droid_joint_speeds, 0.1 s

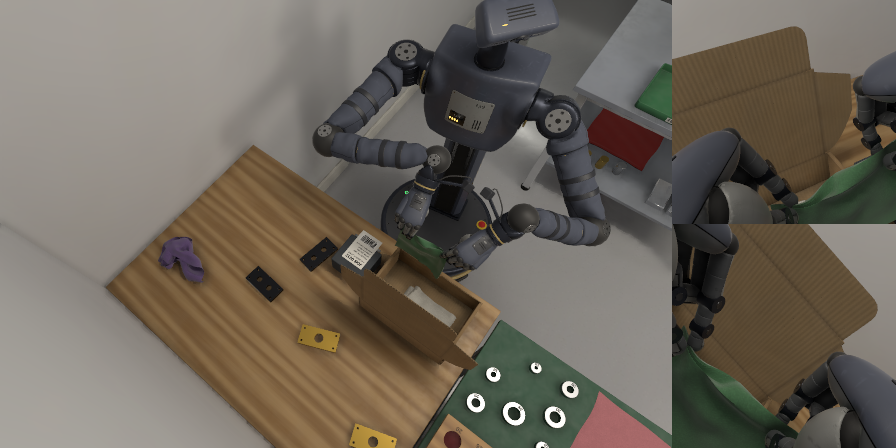R joints 81 19 -79 120 36 -106 82, 495 0 245, 21 -7 -98, 98 6 21, 0, tips 16 39 123, 17 54 124, 6 46 63, -10 43 56, -22 42 51. L joints 37 42 -26 126 55 -72 45, 506 112 245, 8 -48 -87, -95 23 -21, 0, tips 11 -41 124, 17 -54 126, 7 -45 63, -10 -43 56, -22 -42 51. Torso joints 721. Base. Camera 1033 125 1386, -37 -25 -89, -48 87 -5

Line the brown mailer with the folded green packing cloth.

[0.19, -0.22, -0.28, 0.03, 0.13, -0.06, 0.40, 0.99, 0.000, 0.000, 0.000, 0.000, 0.000, 0.000, 0.000, 0.000, 0.000, 0.000, 0.000, 0.000, 0.000, 0.000, 0.000, -0.29, 0.29, 0.22, 0.12, 0.31, 0.20, -0.23, 1.00, 0.000, 0.000, 0.000, 0.000, 0.000, 0.000, 0.000, 0.000, 0.000, 0.000, 0.000, 0.000, 0.000, 0.000, 0.000, -0.005, 0.000, 0.000, 0.00]
